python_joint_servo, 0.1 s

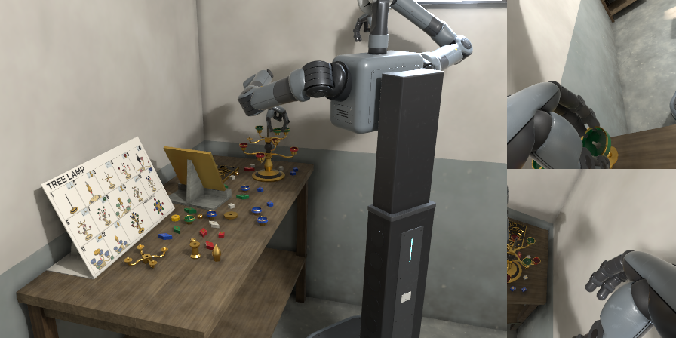R joints 25 94 28 128 104 -97 40, 422 -292 642, 0 1 -100, 99 16 1, 58, tips 17 10 123, 27 84 124, 6 84 124, -13 40 66. L joints 60 34 -47 74 99 -86 -72, 589 52 262, 0 1 -100, 43 90 1, 33, tips 18 -22 123, 26 -72 124, 6 -71 124, -14 -43 56. Torso joints 830. Base. Camera -1143 1171 810, 82 -47 -34, -50 -86 -2
right.servo_j([0.435, 1.641, 0.489, 2.232, 1.817, -1.693, 0.702])
right.gripper.move(0.058)
right.move_thumb(0.017, 0.010, 0.123)
right.move_index(0.027, 0.084, 0.124)
right.move_middle(0.006, 0.084, 0.124)
right.move_ring(-0.013, 0.040, 0.066)
left.servo_j([1.039, 0.586, -0.828, 1.296, 1.722, -1.504, -1.248])
left.gripper.move(0.033)
left.move_thumb(0.018, -0.022, 0.123)
left.move_index(0.026, -0.072, 0.124)
left.move_middle(0.006, -0.071, 0.124)
left.move_ring(-0.014, -0.043, 0.056)
torso.move(0.830)
base.move(0.000, 0.000, 0.000)

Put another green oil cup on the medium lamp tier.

right.servo_j([0.435, 1.641, 0.489, 2.232, 1.818, -1.693, 0.703])
right.gripper.move(0.057)
right.move_index(0.027, 0.083, 0.124)
left.servo_j([1.047, 0.570, -0.830, 1.275, 1.714, -1.497, -1.257])
left.gripper.move(0.018)
left.move_thumb(0.019, -0.040, 0.119)
left.move_index(0.025, -0.061, 0.122)
left.move_middle(0.006, -0.063, 0.122)
left.move_ring(-0.013, -0.042, 0.056)
base.move(0.000, 0.000, 0.001)
